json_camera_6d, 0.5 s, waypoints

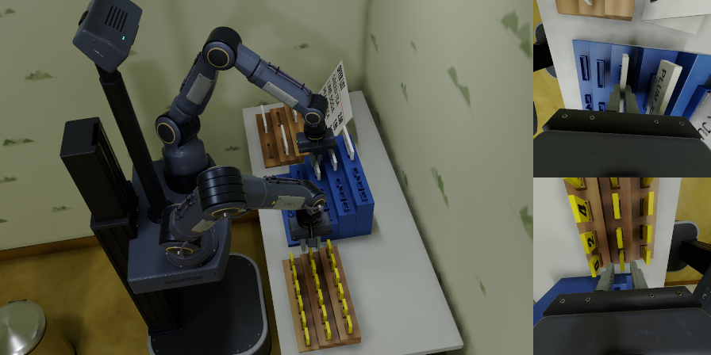R 125 195 1498, 8 65 75, -99 15 -2, 29. L 156 -50 1668, 8 65 76, 99 -15 3, 7. Base. Camera 1370, -8 -65 -75
{"right": {"position": [0.125, 0.195, 1.498], "rotation": [0.132, 0.744, -0.655, -0.988, 0.154, -0.024], "gripper": 0.029}, "left": {"position": [0.156, -0.050, 1.668], "rotation": [-0.135, -0.744, 0.654, 0.988, -0.152, 0.030], "gripper": 0.007}, "base": [0.000, 0.000, 0.000]}

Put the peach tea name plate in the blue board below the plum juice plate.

{"right": {"position": [0.125, 0.195, 1.498], "rotation": [0.132, 0.743, -0.656, -0.988, 0.154, -0.024], "gripper": 0.029}, "left": {"position": [0.156, -0.047, 1.670], "rotation": [-0.134, -0.743, 0.656, 0.988, -0.152, 0.030], "gripper": 0.028}, "base": [0.000, 0.000, 0.000]}
